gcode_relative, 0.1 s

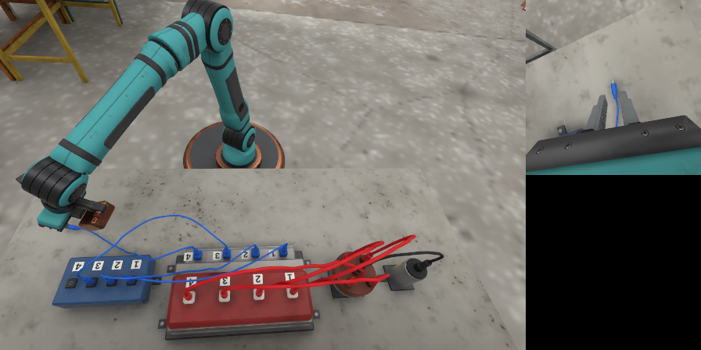R 411 -656 68, -23 -36 -91, -84 54 0, 24. Base. Camera 892 -355 720, -50 32 -81, 44 89 8

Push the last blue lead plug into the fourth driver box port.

G91 G1 X-2.0 Y-3.1 Z-11.8 A0.0 B0.0 C-1.7 S23.6
